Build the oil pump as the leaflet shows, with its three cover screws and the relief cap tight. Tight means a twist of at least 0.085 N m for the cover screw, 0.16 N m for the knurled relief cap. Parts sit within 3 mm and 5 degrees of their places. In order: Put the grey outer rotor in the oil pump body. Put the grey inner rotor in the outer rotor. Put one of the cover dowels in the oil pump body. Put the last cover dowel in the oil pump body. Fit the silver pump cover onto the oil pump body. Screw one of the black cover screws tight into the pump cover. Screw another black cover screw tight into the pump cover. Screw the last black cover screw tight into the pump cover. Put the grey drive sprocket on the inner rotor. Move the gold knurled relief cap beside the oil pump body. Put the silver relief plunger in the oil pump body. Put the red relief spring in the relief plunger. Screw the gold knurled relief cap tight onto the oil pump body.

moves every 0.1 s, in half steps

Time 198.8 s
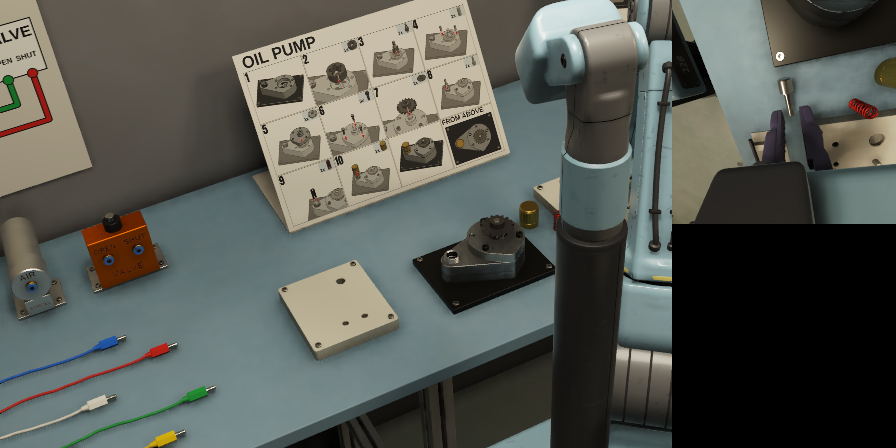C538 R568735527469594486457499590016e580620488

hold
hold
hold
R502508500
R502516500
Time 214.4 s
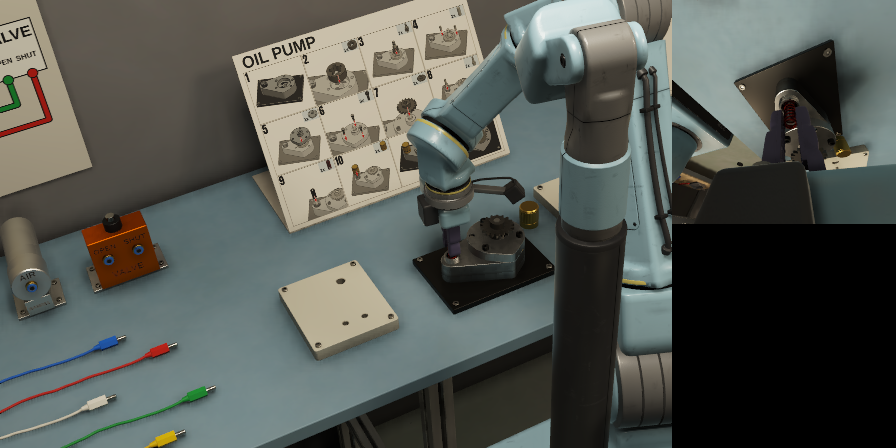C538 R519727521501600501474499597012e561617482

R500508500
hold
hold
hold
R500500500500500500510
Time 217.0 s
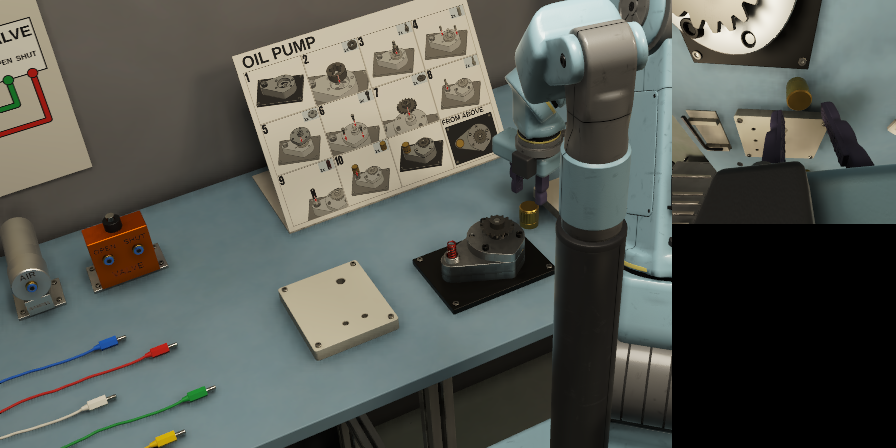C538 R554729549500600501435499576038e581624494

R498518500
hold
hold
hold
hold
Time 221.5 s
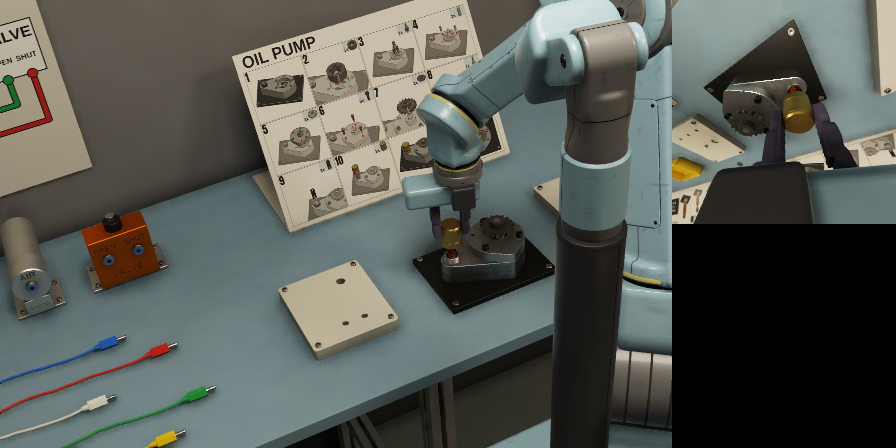C538 R522719523500600501401500490029e571617482

R500514500
R500516500
R500518500
R500518500502500500500
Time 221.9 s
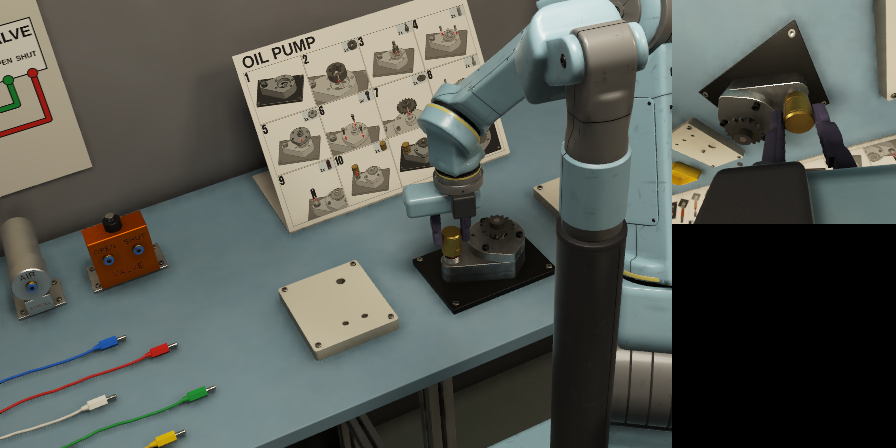C538 R522723523500600501401500490029e571618485

R500516500
R500512500
R500506500
R500502500
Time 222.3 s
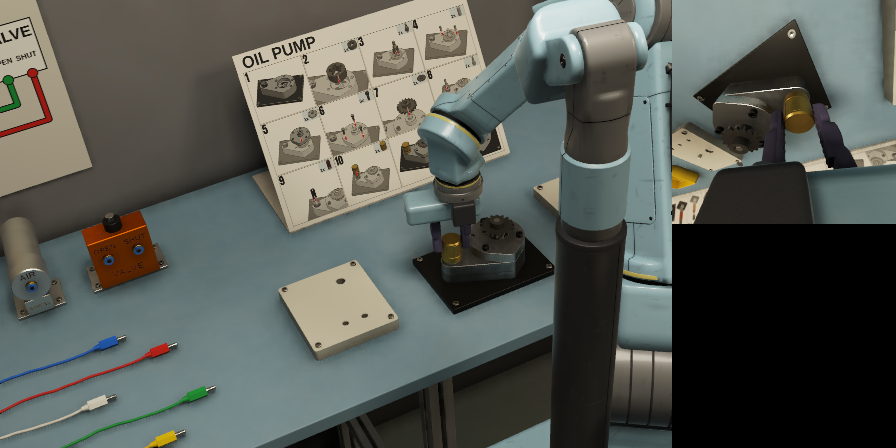C538 R522725523500600501401500490029e570619487

hold
hold
R501500494500548500500
R500500488500594500500
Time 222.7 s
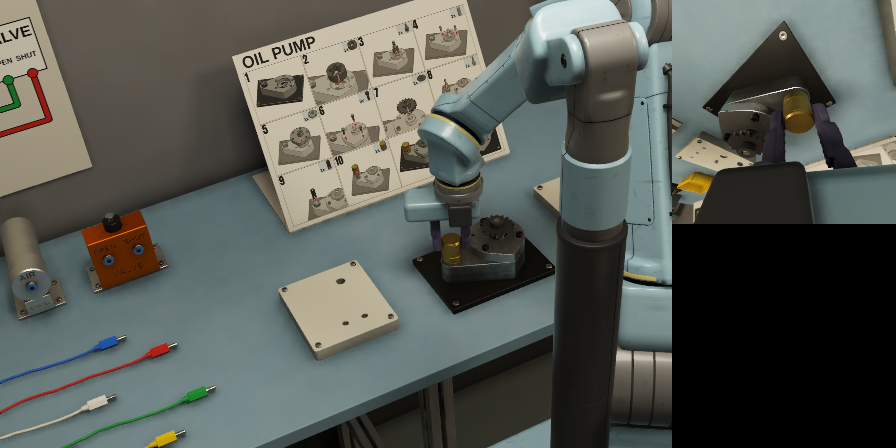C538 R522725522500600501401500514029e569619485

R496500487500608500500
R494500489500610500500
R494500491500608502500
R491500492500608502500
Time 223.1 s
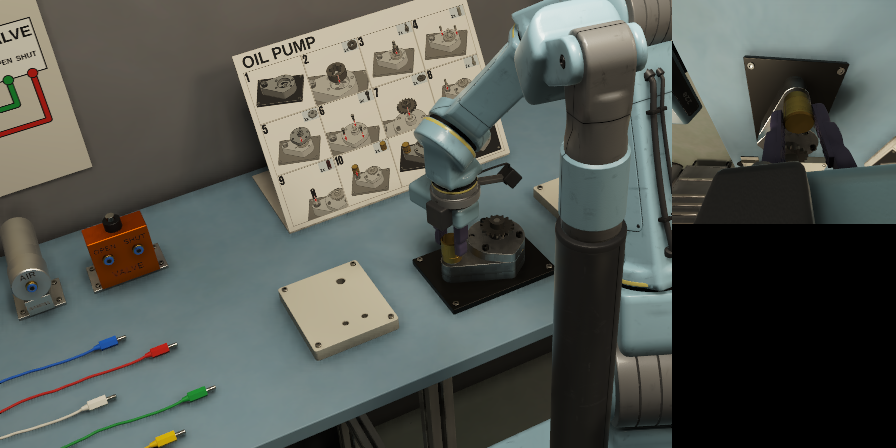C538 R520725520500600501443499582029e563616481

R491500496500606500500
R488500498500606500500
R490502500500606500500
R489502502500606500500
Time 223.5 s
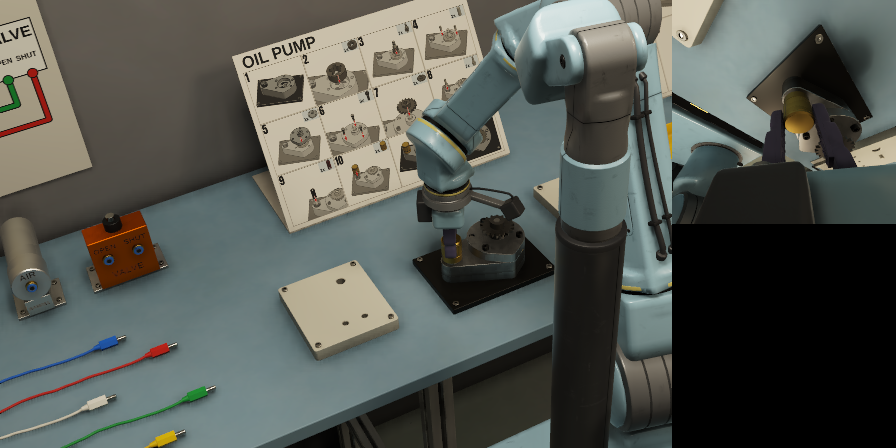C538 R518725519500600501520499598029e557616478

R491502504500608500500
R490502508500610500500
R492502511500610500500
R496502511500610500500
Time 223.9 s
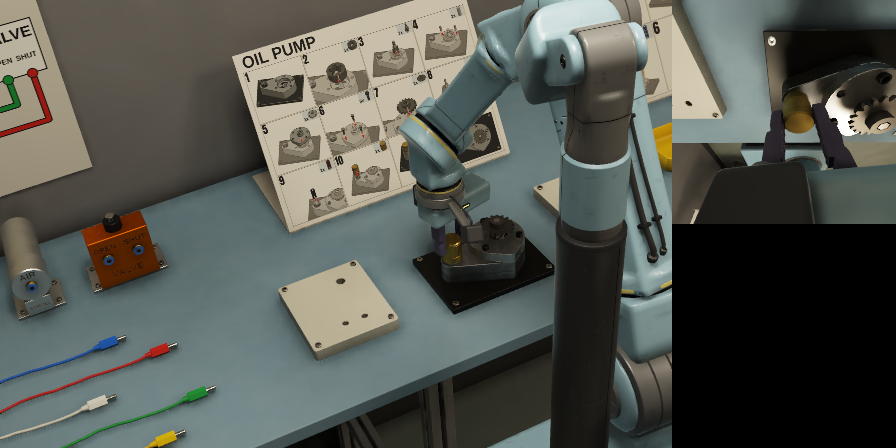C538 R515725521500600501586500550029e552616477

R497502514500612500500
R499502514500610500500
R503502515500612500500e485502503
R505502513500614500500e487502502
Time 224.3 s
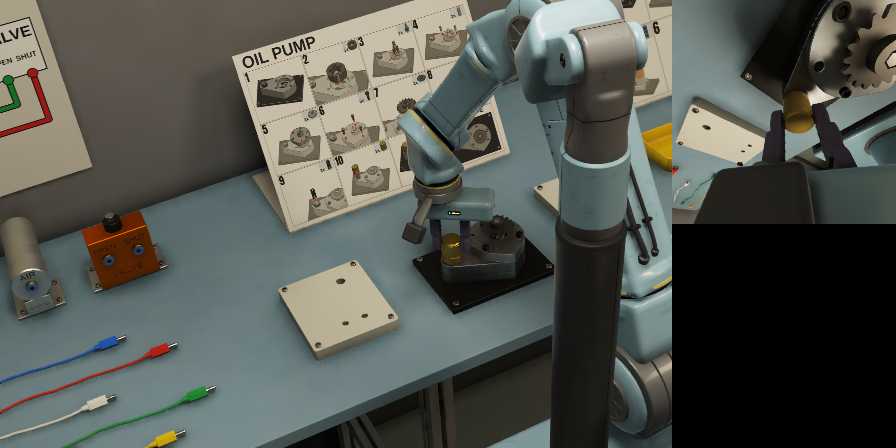C538 R515725524500600501595500468029e548617476

R507502514500616500500
R510502510500616500500
R513502509500614500500
R513502507500616500500
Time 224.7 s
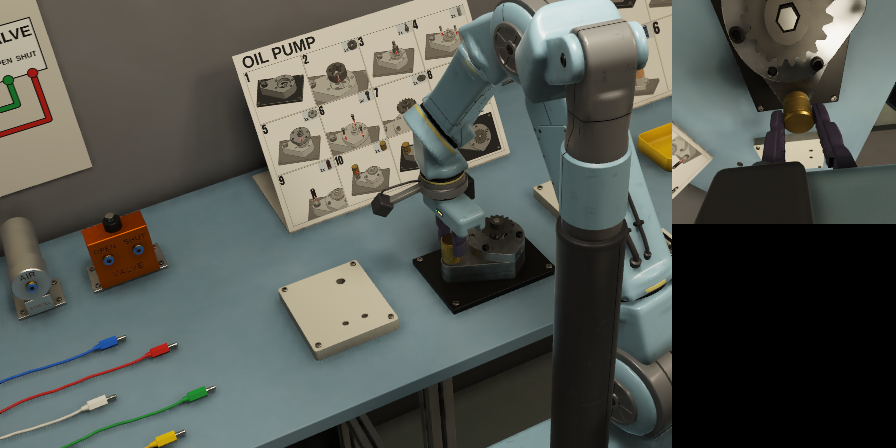C538 R517725526500600501534501406029e544617475

R516502503500618500500
R514502501500614500500
R515502499500612500500
R509502498500576500500
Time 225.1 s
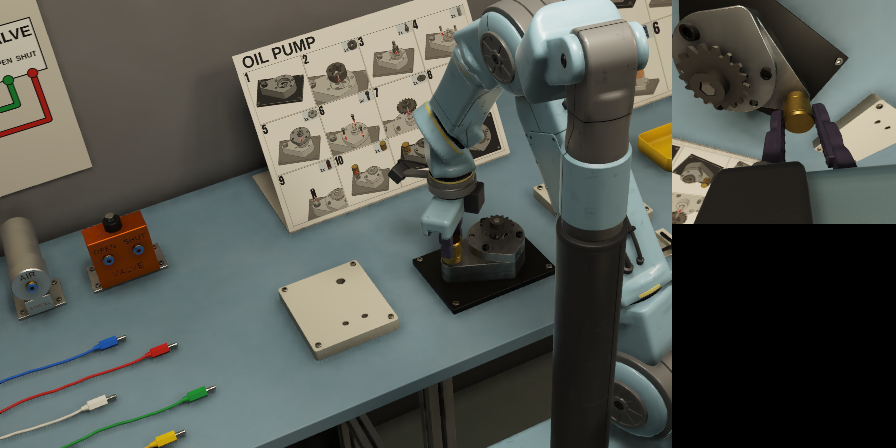C538 R520725526500600501454500411029e540617472

R504502501500530500500
hold
R500502502500500500500
hold
R500502502500498500510
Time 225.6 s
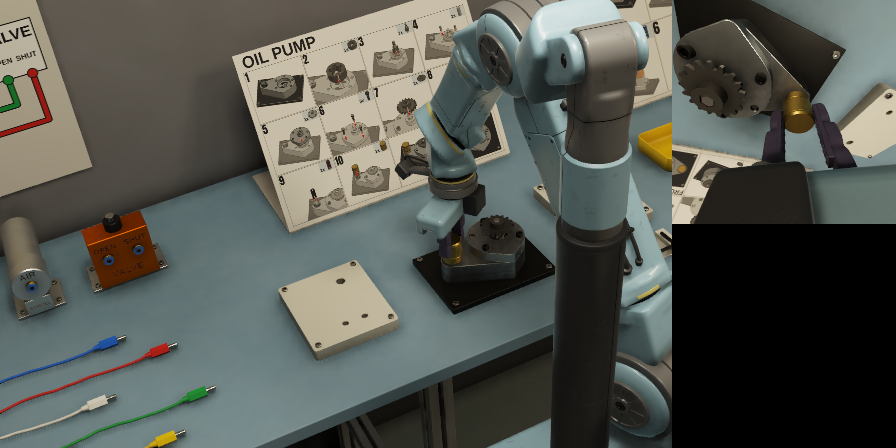C538 R521725526500600500448500415029e540617471

R500502502500498500507
R500502502
hold
R500500502500496500500
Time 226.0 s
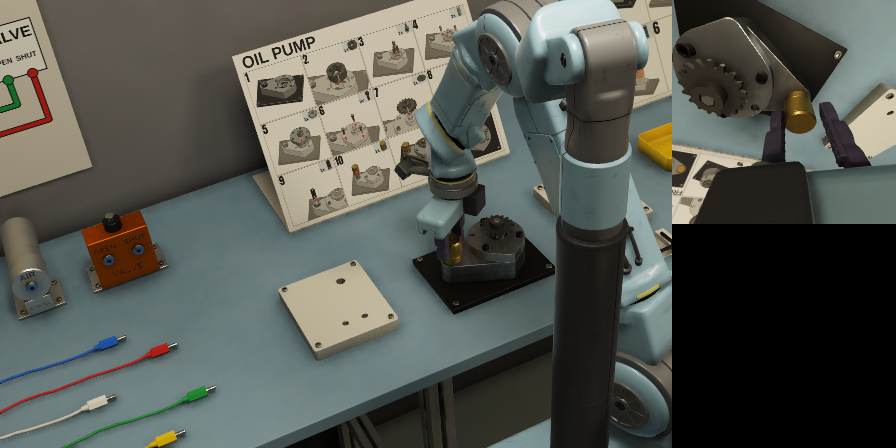C538 R521726526500600501448500414036e540617472

R495500505500462500500
R490500508500418500500
R487500505500394500500
R484500501500386500500
